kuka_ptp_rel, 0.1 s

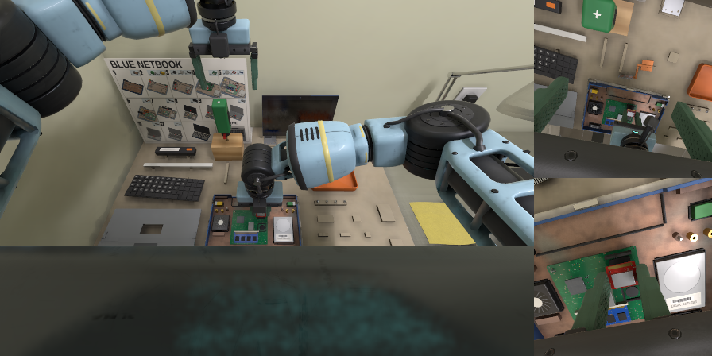R joints 92 8 -109 93 -100 71 -91, 381 17 869, -1 0 -100, -1 -100 0, 29. L joints 112 11 -89 56 -83 98 -134, 579 89 1144, 0 0 -100, 0 -100 0, 110. Torso joints 502. Base. Head 0 54. Camera 106 0 1417, 58 0 -81, 0 -100 0

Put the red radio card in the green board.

R: PTP_REL {A1 -0.34, A2 -0.19, A3 -0.33, A4 -0.23, A5 -0.60, A6 -0.36, A7 -0.02}
R: GRIP(0.0)
